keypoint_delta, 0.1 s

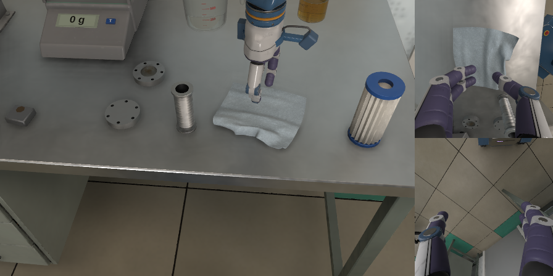R 438 473 106, 0 100 0, -63 0 78, 126, tips 0 -75 146, 12 74 147, -12 74 147. L 77 487 526, 2 100 3, -35 3 -94, 29, tips 0 24 146, 12 -22 147, -12 -22 147. Camera 565, -3 77 64, 100 4 0

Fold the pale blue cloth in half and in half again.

R500501500500499501500499501 L502543501496499495499499504t500500500i500499500m500499500
